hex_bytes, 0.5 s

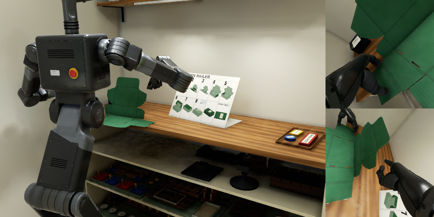R -56 379 1853, 1 100 -1, -40 1 92, 0, tips 38 83 86, 26 140 101, 6 40 64, -10 38 59, -22 37 54. L -473 520 1995, -3 100 2, -66 0 -75, 81, tips 15 1 124, 24 -95 125, 6 -95 125, -10 -41 64, -22 -40 58. Base. Camera 1367, -1 25 97, 100 3 0

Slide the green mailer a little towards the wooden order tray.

8C14C8B7C974830B1CFFF800800800800800800800800800800800800800800800919929780A008317052028027F48017FD81380180081780380480D80E807811817800800800
